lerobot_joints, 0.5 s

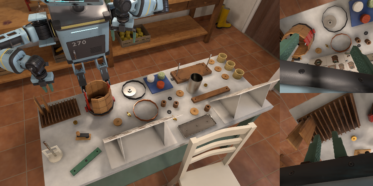R joints 123 69 -102 127 94 -88 68, 379 -306 205, 0 0 -100, 18 98 0, 24. L joints 142 44 -84 113 -56 106 -134, 361 186 429, 0 0 -100, 49 87 0, 110. Torso joints 458. Base. Camera 1258 -109 1094, -57 26 -78, 39 92 3
{"right_j1.pos": 123.2, "right_j2.pos": 68.6, "right_j3.pos": -101.5, "right_j4.pos": 127.4, "right_j5.pos": 94.3, "right_j6.pos": -87.5, "right_j7.pos": 68.4, "right_grip.pos": 22, "left_j1.pos": 142.4, "left_j2.pos": 44.1, "left_j3.pos": -83.5, "left_j4.pos": 113.4, "left_j5.pos": -56.3, "left_j6.pos": 105.7, "left_j7.pos": -134.2, "left_grip.pos": 100, "t1.pos": 457.8, "forward.pos": 0.0, "left.pos": 0.0, "turn_left.pos": 0.0}

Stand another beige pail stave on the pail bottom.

{"right_j1.pos": 122.6, "right_j2.pos": 77.3, "right_j3.pos": -100.4, "right_j4.pos": 125.1, "right_j5.pos": 93.2, "right_j6.pos": -90.0, "right_j7.pos": 45.0, "right_grip.pos": 22, "left_j1.pos": 142.4, "left_j2.pos": 44.1, "left_j3.pos": -83.5, "left_j4.pos": 113.4, "left_j5.pos": -56.3, "left_j6.pos": 105.8, "left_j7.pos": -134.2, "left_grip.pos": 100, "t1.pos": 457.8, "forward.pos": 0.0, "left.pos": 0.0, "turn_left.pos": 0.0}
